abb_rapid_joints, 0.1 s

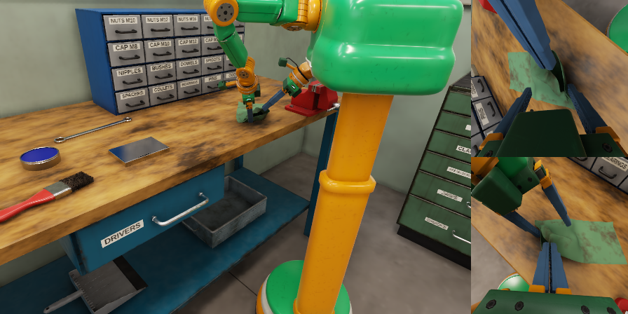R joints 43 -9 -96 98 -157 61 26, 204 224 942, 14 65 -74, 99 -14 6, 2. L joints 70 117 -142 136 -36 -20 16, 212 281 923, 59 -14 -80, -81 -7 -59, 70. Torso joints 899. Camera -830 361 1293, 88 -3 -48, -1 -100 4
T_ROB_R: MoveAbsJ [42.7,-9.0,-95.9,97.8,-157.0,61.2,26.2], vmax, fine, tool0;
T_ROB_R: g_MoveTo 1.9;
T_ROB_L: MoveAbsJ [69.9,116.5,-142.0,136.2,-36.4,-19.8,15.9], vmax, fine, tool0;
T_ROB_L: g_MoveTo 69.7;
Set_torso [899.1];

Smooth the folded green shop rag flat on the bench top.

T_ROB_R: MoveAbsJ [42.3,-8.6,-96.3,97.3,-157.4,60.3,26.1], vmax, fine, tool0;
T_ROB_R: g_MoveTo 0.0;
T_ROB_L: MoveAbsJ [69.5,117.5,-140.8,135.5,-36.4,-18.1,16.1], vmax, fine, tool0;
